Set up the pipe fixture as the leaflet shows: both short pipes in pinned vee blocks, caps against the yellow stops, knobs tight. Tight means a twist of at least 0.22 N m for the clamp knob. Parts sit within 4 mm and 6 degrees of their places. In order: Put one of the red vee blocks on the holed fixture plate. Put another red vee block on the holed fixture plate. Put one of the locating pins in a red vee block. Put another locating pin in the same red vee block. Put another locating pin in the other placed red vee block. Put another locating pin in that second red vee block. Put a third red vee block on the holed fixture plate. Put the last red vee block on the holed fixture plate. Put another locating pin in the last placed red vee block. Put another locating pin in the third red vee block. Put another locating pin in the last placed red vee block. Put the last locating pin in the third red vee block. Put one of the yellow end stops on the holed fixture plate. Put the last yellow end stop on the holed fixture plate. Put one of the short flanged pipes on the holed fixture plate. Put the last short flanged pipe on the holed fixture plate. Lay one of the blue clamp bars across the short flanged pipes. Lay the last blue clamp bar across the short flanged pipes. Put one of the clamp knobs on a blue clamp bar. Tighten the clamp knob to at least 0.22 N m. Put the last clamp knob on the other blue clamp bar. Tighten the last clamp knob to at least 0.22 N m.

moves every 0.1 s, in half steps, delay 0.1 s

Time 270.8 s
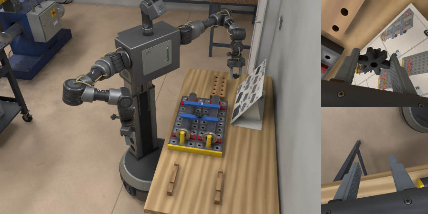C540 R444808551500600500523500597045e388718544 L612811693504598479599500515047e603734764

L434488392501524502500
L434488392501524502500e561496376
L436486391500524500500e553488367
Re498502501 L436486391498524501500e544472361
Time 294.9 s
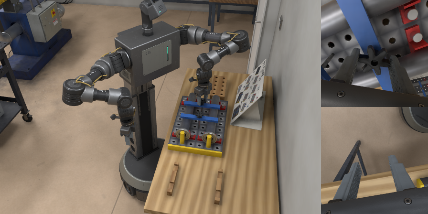C540 R444808551500600500523500597045e388718544 L551812634500600500576500565047e602719655

L502498499500500500514
L502498499500500500512
hold
hold
L498500501500482500500
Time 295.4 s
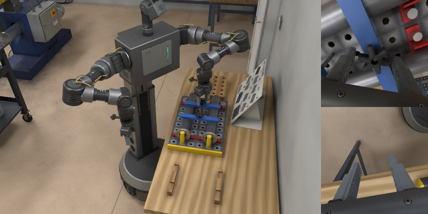C540 R444808551500600500523500597045e388718544 L551812633500600500576500565059e602719655

L498500501500452500500e496494498
L498500501500418500500
L500500500500394500500
L501500502500384500500
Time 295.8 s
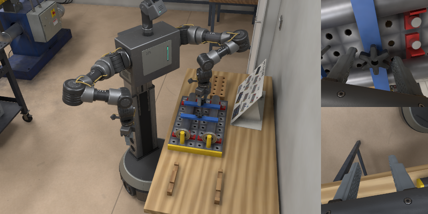C540 R444808551500600500523500597045e388718544 L551812634500600500548500588059e602718655

L501500502500378500500e500496500
L501500502500378500500
L500500500500378500500
L500500500500376500500
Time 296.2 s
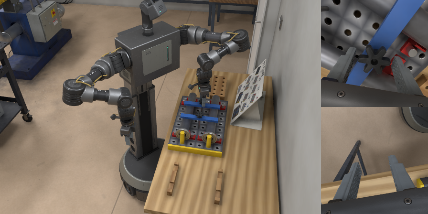C540 R444808551500600500523500597045e388718544 L551812634500600500471500596059e602718655

L500500500500376500500e497492499
L500500500500378500500
L500498500500378500500
L500498500500378500500
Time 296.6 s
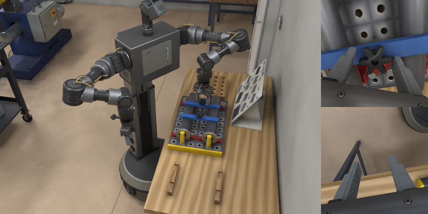C540 R444808551500600500523500597045e388718544 L551812634500600500410500544059e602717655

L500500500500376500500
L500500500500376500500e500498500
L500500500500376500500
L500500500500378500500
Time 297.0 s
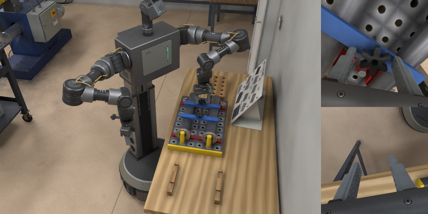C540 R444808551500600500523500597045e388718544 L551812634500600500406500465059e602717655

L498500501500378500500e499496498
L500500500500378500500
L500498500502376499500
L500500500503378501500
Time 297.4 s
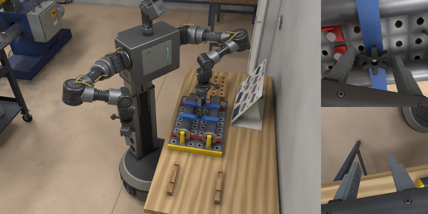C540 R444808551500600500523500597045e388718544 L551812633500600500461500408059e602717655

L500500500500376500500e497494499
L500500500500376500500
L501500502500378500500
L499500503500382500500
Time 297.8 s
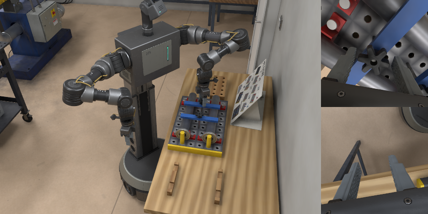C540 R444808551500600500523500597045e388718544 L551812633500600500540500409059e601717655

L501500502500390500500
L500500500500408500500e496494498
L500500500500430500500
L500500500500456500500
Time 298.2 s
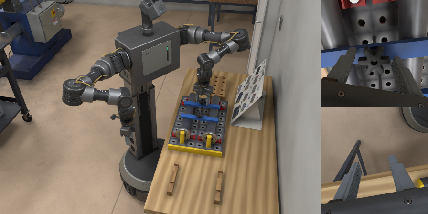C540 R444808551500600500523500597045e388718544 L551812634500600500586500449059e602717655

hold
hold
hold
L500500500500500500460
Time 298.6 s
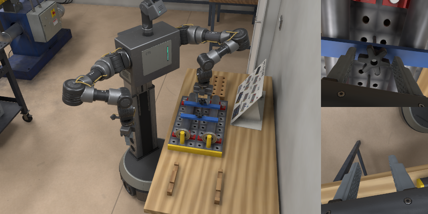C540 R444808551500600500523500597045e388718544 L551812634500600500594500467059e601716655

L498500501500500500460
L498500501500500500460
L500498500500500500490
L500498500500518500490
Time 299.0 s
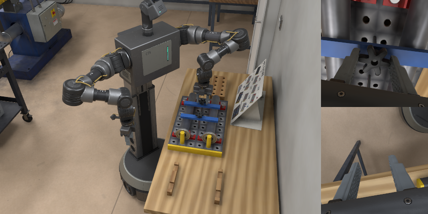C540 R444808551500600500523500597045e388718544 L551812634500600500594500467047e601716655

L500498500500548500490
L500498500500580500500
L500498500500604500500
L500498500500618500500e500498500
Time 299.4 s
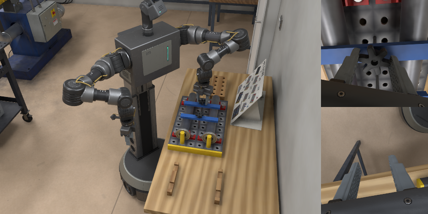C540 R444808551500600500523500597045e388718544 L551812634500600500577500436047e602717655

L500498500500622500500
L500498500500622500500
L500498500500622500500e500498500
L500498500500624500500
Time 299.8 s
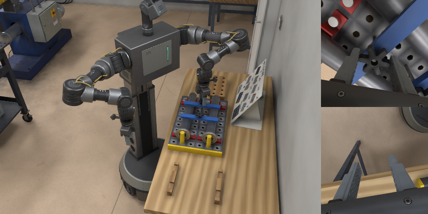C540 R444808551500600500523500597045e388718544 L551812634500600500508500400047e602717655

L500498500500624500500
L500498500498624501500e498498501
L500498500498622501500
L500498500498622501500
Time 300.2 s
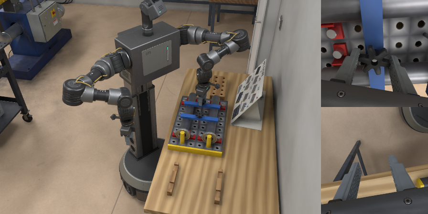C540 R444808551500600500523500597045e388718544 L551812634500600500432500427047e601717654

L500498500498622501500
L500498500498624501500
L500498500499624503500e503498505
L500498500499622503500
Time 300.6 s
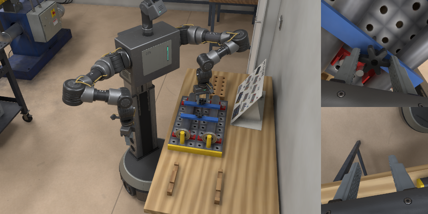C540 R444808551500600500523500597045e388718544 L551812634500600500400500499047e601718654

L500498500499624503500
L500498500501622502500
L500498500501622502500e505498504
L500498500501624502500
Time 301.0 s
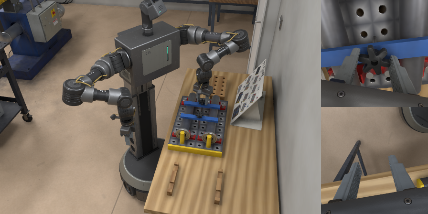C540 R444808551500600500523500597045e388718544 L551812634501600500430500572047e601718654

L500498500501622502500
L500498500501622502500e502498503
L500496500501622502500
L500496500501620502500
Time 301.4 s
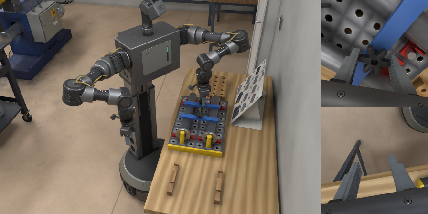C540 R444808551500600500523500597045e388718544 L551812634500600500504500600047e602718654

L500496500501610502500
L500496500501592502500
L500496500501568502500
L500496500500542500500e501492502
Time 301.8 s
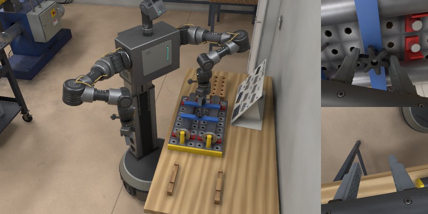C540 R444808551500600500523500597045e388718544 L551812634500600500562500578047e602719655

L500496500500520500500
hold
hold
L500496500500500500514
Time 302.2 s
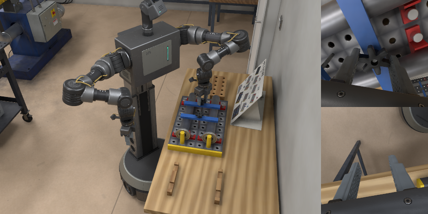C540 R444808551500600500523500597045e388718544 L551812634500600500576500565047e602719655

L500496500500500500512
hold
hold
L501500502500494500500
L501500502500468500500
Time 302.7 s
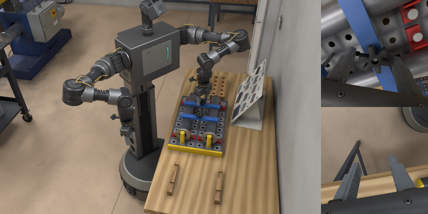C540 R444808551500600500523500597045e388718544 L551812634500600500576500565059e602718655

L500500500501436502500
L500500500503406501500
L500500500502388499500e498496497
L500500500502380499500
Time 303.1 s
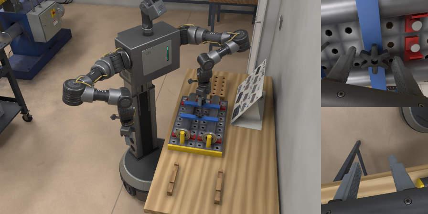C540 R444808551500600500523500597045e388718544 L551812634500600501540500592059e602718655

L500500500500378500500
L500500500500378500500e501496502
L501500502500376500500
L501500502499376498500
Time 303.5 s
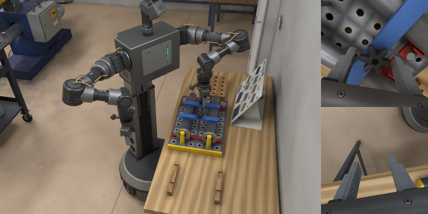C540 R444808551500600500523500597045e388718544 L551812634500600501461499592059e602718655

L498500501500376500500
L497500499500378500500e496496498
L500500500500376500500
L500500500502376499500
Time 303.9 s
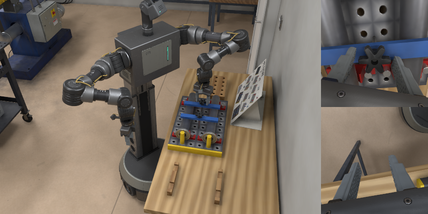C540 R444808551500600500523500597045e388718544 L551812634500600500406500535059e602718655

L500498500500376500500
L500500500500378500500e500494500
L500500500500376500500
L500500500502378499500
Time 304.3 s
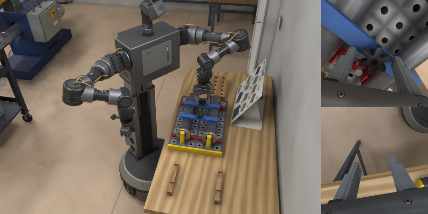C540 R444808551500600500523500597045e388718544 L551812634500600500410500455059e602717655

L500500500502378499500
L500500500500378500500e500496500
L500500500500376500500
L501498502500376500500
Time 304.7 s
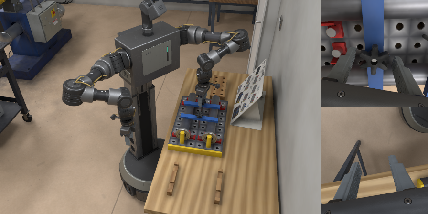C540 R444808551500600500523500597045e388718544 L551812633500600500471500404059e602717655

L501500502502376499500
L501500502500378500500e497496499
L500500500500378500500
L500500500500386500500
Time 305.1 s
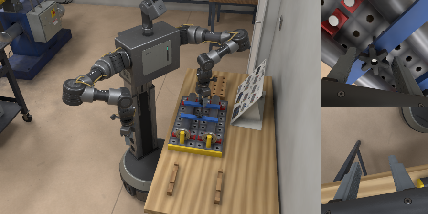C540 R444808551500600500523500597045e388718544 L551812634500600500550500413059e601716655

L498500501501398502500
L498500501500420500500
L500500500500444500500
L500500500500470500500
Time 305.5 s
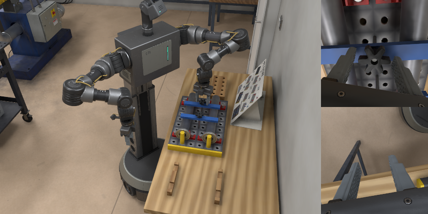C540 R444808551500600500523500597045e388718544 L551812634500600500591500459059e601717654

hold
L500498500500498500500
L501500502500500500460
L500500500500500500460
L500500500500500500460
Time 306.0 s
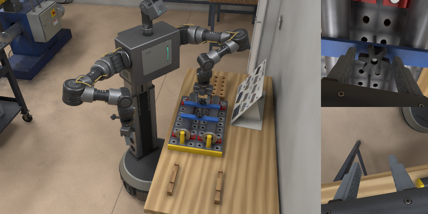C540 R444808551500600500523500597045e388718544 L551812634500600500594500467059e602717655

hold
L500500500500500500460
L500500500500500500490
L500500500500506500490
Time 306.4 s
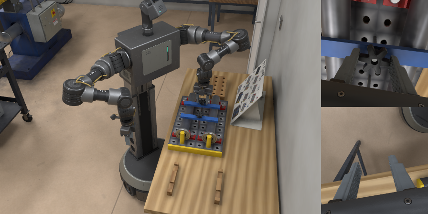C540 R444808551500600500523500597045e388718544 L551812634500600500594500467047e602717655

L500500500500532500490e497492499
L500500500500566500500
L500500500500596500500
L500500500500614500500
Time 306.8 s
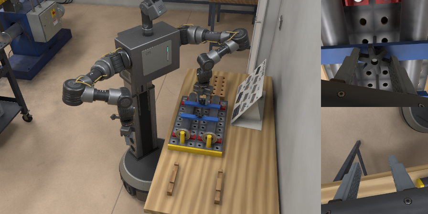C540 R444808551500600500523500597045e388718544 L551812634500600500576500435047e601717655

L500498500500622500500
L500498500500624500500e499498498
L500498500500626500500
L500498500498626501500
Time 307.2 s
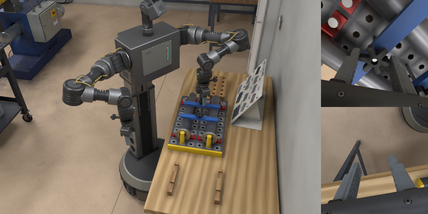C540 R444808551500600500523500597045e388718544 L551812634500600501506501400047e601717654

L500498500498628501500e498498501
L500498500498626501500
L500498500498626501500
L500498500498626501500
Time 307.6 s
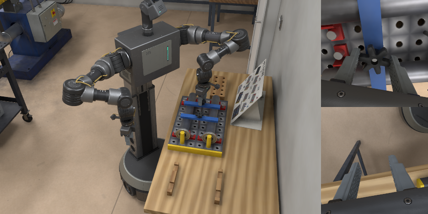C540 R444808551500600500523500597045e388718544 L551812634500600501429501429047e601717654

L500498500498626501500e502500503
L500498500499624503500
L500498500499626503500
L500498500499626503500e500500504
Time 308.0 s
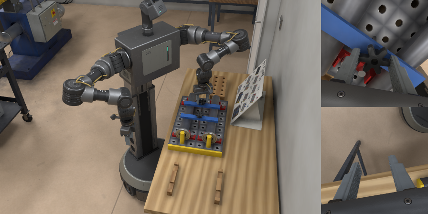C540 R444808551500600500523500597045e388718544 L551812634501600500400501504047e601718654

L500498500499626503500
L500498500501626502500
L500498500501626502500
L500498500501624502500e505500504
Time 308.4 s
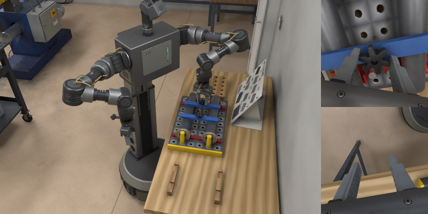C540 R444808551500600500523500597045e388718544 L551812634501600500429501570047e601718654

L500498500501626502500
L500498500501626502500
L500498500501626502500e502498503
L500498500501624502500
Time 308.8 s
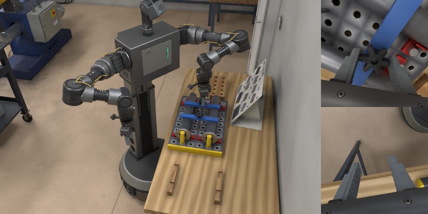C540 R444808551500600500523500597045e388718544 L551812634500600500503500600047e602719655

L500496500501616502500
L500496500501604502500
L500496500500582500500
L500496500500560500500
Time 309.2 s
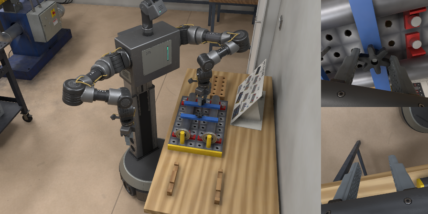C540 R444808551500600500523500597045e388718544 L551812634500600500573500568047e602719655

L500496500500534500500
hold
hold
hold
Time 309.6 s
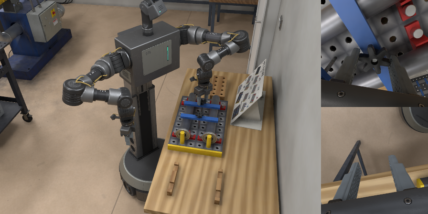C540 R444808551500600500523500597045e388718544 L551812634500600500582500557047e602720655

L500496500500502500517
L500496500500502500500
hold
hold
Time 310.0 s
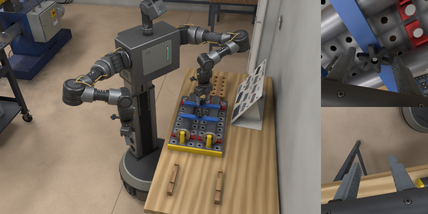C540 R444808551500600500523500597045e388718544 L551812633500600500582500557064e602719655

L501486502500498500500
L504460502500494500500e499460513
L513440506500484500500e501430528
L530436510500470500500e507416548
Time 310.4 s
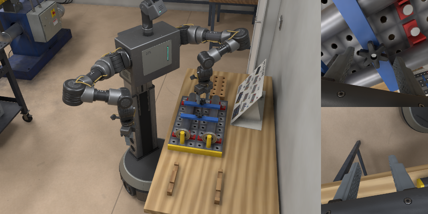C540 R444808551500600500523500597045e388718544 L552806634500600500580500560064e602712657

L546444516500460500500e516432563
L558452518500456500500e525454574
L565458520500456500500e529470579
L565460520501456502500
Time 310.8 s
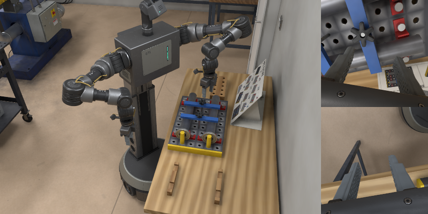C540 R444808551500600500523500597045e388718544 L562796637500600500561500579064e606702671

L563460522501456502500
L563460522502456499500
L562460523502456499500
L562460523502456499500e506468570
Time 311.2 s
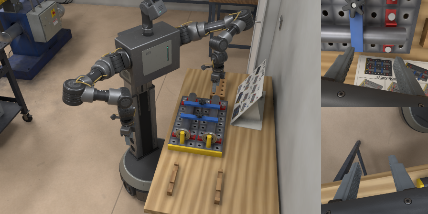C540 R444808551500600500523500597045e388718544 L572789641499600500538500592064e610700682

L557462519500460500500e500464564
L550470516499468498500e499472550
L534480512500478500500
L518490505500488500500
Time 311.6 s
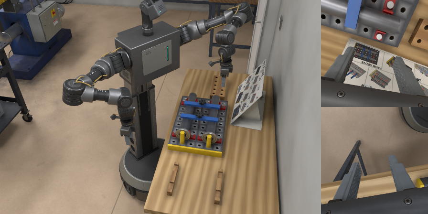C540 R444808551500600500523500597045e388718544 L583782645499600500513500599064e611694696

hold
hold
hold
hold
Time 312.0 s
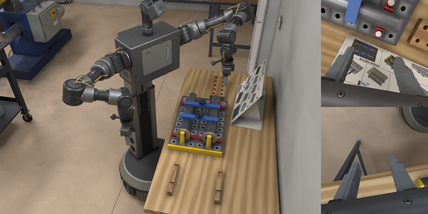C540 R444808551500600500523500597045e388718544 L584782644499600500511500599064e611694697

hold
hold
hold
hold
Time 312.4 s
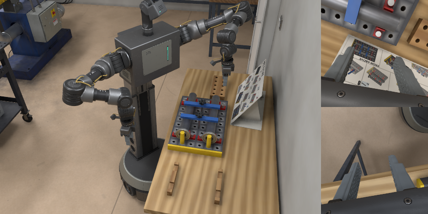C540 R444808551500600500523500597045e388718544 L584782644499600500511500599064e611694697

hold
hold
hold
hold
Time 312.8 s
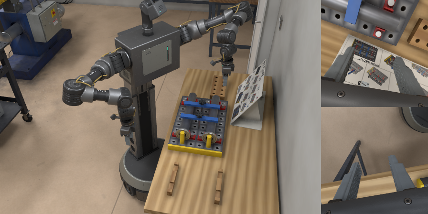C540 R444808551500600500523500597045e388718544 L584782644499600500511500599064e611694697

done
